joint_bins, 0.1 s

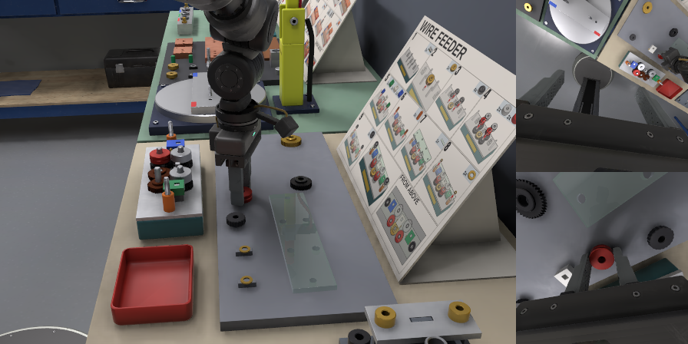R joints 80 43 -115 98 -59 -11 -1, 475 -331 30, 0 0 -100, -59 -81 0, 35. L joints 142 -4 -120 96 -49 48 -166, 457 -10 447, 0 0 -100, 0 -100 0, 110. Torso joints 864. Camera 196 -1110 504, 33 82 -47, 93 -38 -2

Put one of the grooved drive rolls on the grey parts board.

128 128 128 128 128 128 128 116 128 128 128 128 128 128 128 255 128
